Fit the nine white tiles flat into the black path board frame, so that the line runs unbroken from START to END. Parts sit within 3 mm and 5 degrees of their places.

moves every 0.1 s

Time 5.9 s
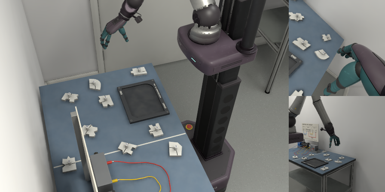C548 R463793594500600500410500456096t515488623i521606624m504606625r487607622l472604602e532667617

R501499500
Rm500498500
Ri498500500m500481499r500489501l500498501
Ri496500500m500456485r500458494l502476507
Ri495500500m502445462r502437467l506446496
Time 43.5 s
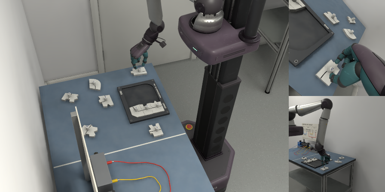C548 R491838601500600500415500447016t515525624i515569625m506543574r490540566l478539560e501699626

R501519499t500501500i500500501m500501500r499500500l501500500
R501516500t500504500i500497500m500500499r500500499l501500499
R501509500t500499500i500501500m500500501r500500501l500500501
Rt500504500i500495499m500500499r500500499l500500499
Rt500500501i500499500m500500501r500500501l500500501
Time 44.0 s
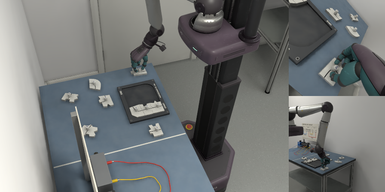C548 R491843601500600500415500447011t515529624i516565625m506544573r490540565l479539559e500705627

Rt500504499i500495499m500500498r500500498l500500499
Rt499499500i499502500m500500501r500500501l500500501
Rt500498500
Rt499501501i501497499m500500502
Rt500504500i501497499
Ri501497499
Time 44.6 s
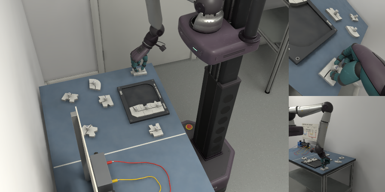C548 R491843601500600500415500447008t515530624i516563624m506543574r490540566l478539560e500705627

Rt501505499i501497499
Rt501505499i501497499
Ri501497499
Rt500505499i501497499
hold
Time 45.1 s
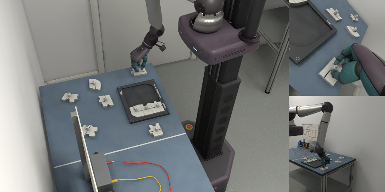C548 R491843601500600500415500447002t515535624i518561623m506543574r490540566l478539560e500705627

Rt499505499i501497499
Rt499505499
Rt500506499
Rt500506498
hold
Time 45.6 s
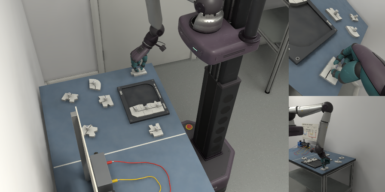C548 R491843601500600500415500447001t514537623i518562623m506543574r490540566l478539560e500705627

hold
R500490499
R500479498500501500500
R499462492500506500500
R498453482500514500500
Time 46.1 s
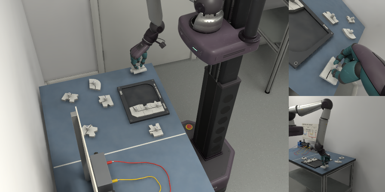C548 R491835600500600500413500450001t514537623i518562623m506543574r490540566l478539560e500699626

R496457470500523501500
R495469461500531500500
R494483456500536500500
R494492455500538500500
R495497455500538500500
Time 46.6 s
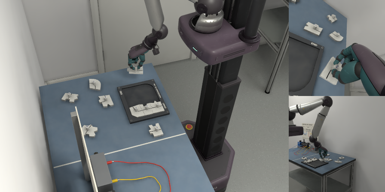C548 R488824583500600499400500496001t514537623i518562623m506543574r490540566l478539560e493691614

R495499456501538499500
R495500455501539499500e472523457
R495501455501539499500e476525460
R495501454501539500500e479527463
R495501454500539500500
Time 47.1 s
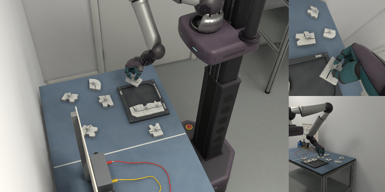C548 R485824563500600500414500551001t514537623i518562623m506543574r490540566l478539560e482701596

R495504454500539500500
R495509455500538499500
R496520461500533499500
R497530468500527499500
R499531481500517499500e497540482
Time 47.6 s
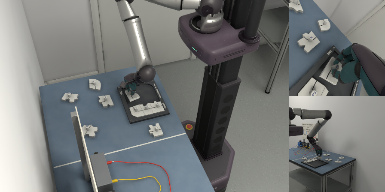C548 R483832546500600500449500586001t514537623i518562623m506543574r490540566l478539560e477716582

R500526491500508500500e499529491
R501515498
R501507501
hold
hold
hold
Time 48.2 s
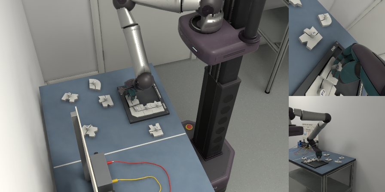C548 R483837545500600500452500588001t514537623i518562623m506543574r490540566l478539560e477724580

hold
hold
R500499501
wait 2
R500501501502501500500
R500502501504501501500
R500504501
R501506501
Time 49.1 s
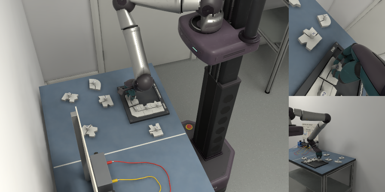C548 R482838545500600503453497588001t514537623i518562623m506543574r490540566l478539560e477724578

R501507501
R501507501
R501507500
R501506500
R501504500
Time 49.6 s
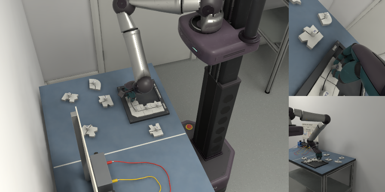C548 R482841545500600503453497588001t514537623i518562623m506543574r490540566l478539560e477727577

R500502501
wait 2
Rt500502499i500498499
R501499501t500501500i500500501
Rt500498500i500502500
R501497501t500496500i500504500
R501489500
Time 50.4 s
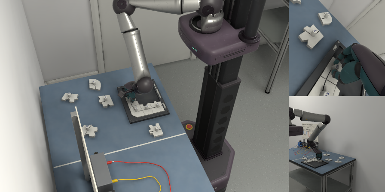C548 R482841546499600503453497588004t513535623i518564623m506543574r490540566l478539560e477727577

R498480498t501492501i500503501
R488470489500497500500t501492501i498501501
R476465479500493500500t501493501i497501501e498473497
R464470467499489500500i498501501e498478490
R456480460499487500500t501498500i499502501
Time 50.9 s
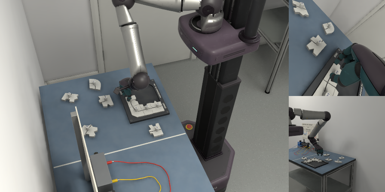C548 R475830539499600503447497585016t514525624i516568625m506543574r490540566l478539560e476718576

R452490456499485500500
R450496455499484500500
R450498455499484500500t500499500e499503476
R450499455498485500500i499500500
R450501456498485500500
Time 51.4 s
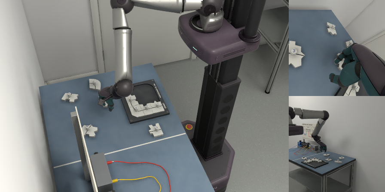C548 R454828520500600502430499571018t515524624i515570626m506543574r490540566l478539560e476717565

R450503456498485500500
R454510459499486500500
R461517465499488500500
R474520477499492500500
R487519489
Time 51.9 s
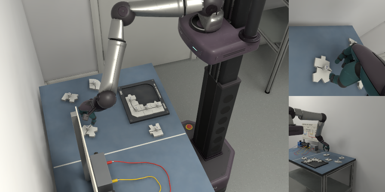C548 R435833503501600501418500557018t515524624i515570626m506543574r490540566l478539560e478723554

R496513497499498501500
hold
hold
hold
hold
hold
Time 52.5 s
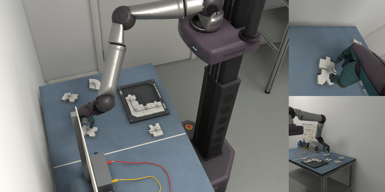C548 R434836502500600500417500555018t515524624i515570626m506543574r490540566l478539560e478726552

R501508501t500502500i500497499
R501516501t501506499i501493498m500500498r500500498l501500498
R501519501t500501500i500498500m499500500r500501500l501500500
R501515501t500504499i500496499m500500499r500500499l500500499
R501509501t500503500i500496500m500500497r500500497l500500497
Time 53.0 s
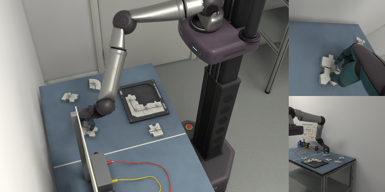C548 R434842502500600500417500555011t515528623i515565624m506543573r490540565l479539559e479730551

R501504501t500499500i500501500m500500501r500500501l500500501
Rt500503500i500498500m500501500r500501500l501500500
Rt500498501i500503501m500500502r500500502l500500502
Rm500500502r500500501
Rm500500502
Rt499503500i501497499
Rt500505499
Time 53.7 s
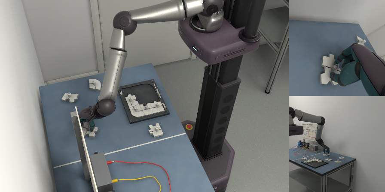C548 R434843502500600500417500555012t515528624i516566625m506543574r490540566l478539559e479731551

Rt500505499
Rt500505499i501497499
Rt500504499i501497499
Rt501504500i501497499
Rt501504500i501497499
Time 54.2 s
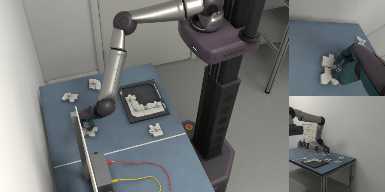C548 R434843502500600500417500555003t515535624i518562624m506543575r490540566l478539559e479731551

Rt500503500
Rt499505499i501497499
Rt499506498
hold
Rt501505499i501496499
hold
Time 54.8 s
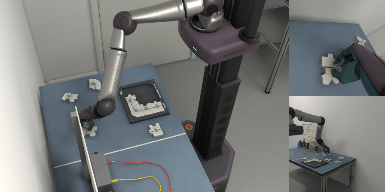C548 R434843502500600500417500555001t514537623i519562624m506543575r490540566l478539559e479731551

hold
R501489501
R502477502500499500500
R508460507500493500500
R517451514500485500500
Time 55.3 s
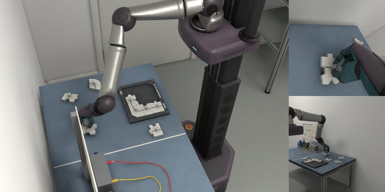C548 R435837502500600500415500553001t515537624i519562624m506543575r490540566l478539559e478725553

R528456523500475500500e494449542
R537470530500467500500e498454548
R542485534500462500500e501464548
R544493535500461499500e504471547
R546497534500460499500e507477547
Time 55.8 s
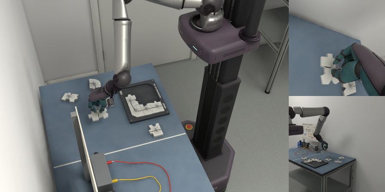C548 R449824514499600500400499509001t515537624i520562624m506543575r490540566l478539559e477706572

R546499534500460499500e509482548
R546500534500460499500e511485549
R546499534500460499500e514489553
R546500534500460499500e517492554
R545500534499460500500
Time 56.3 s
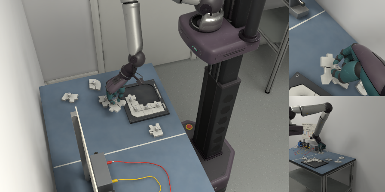C548 R468824529500600501413501451001t515537624i520562624m506543575r490540566l478539559e481700594

R544500535499460500500
R544501535499460500500
R544503534500460500500
R543509534500461500500
R538520530500466499500
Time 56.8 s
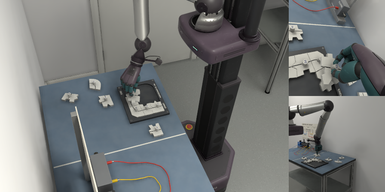C548 R487825543500600500455500411001t515537624i520562624m506543575r490540566l478539559e493700618

R530531525500472499500
R519533515500482500500
R509527507
R503516502
hold
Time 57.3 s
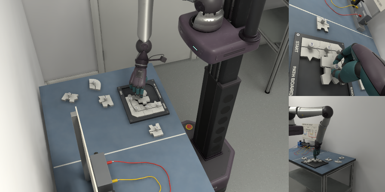C548 R495837550500600500480500402001t515537624i520562624m506543575r490540566l478539559e501714629

hold
hold
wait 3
R501500499
hold
hold
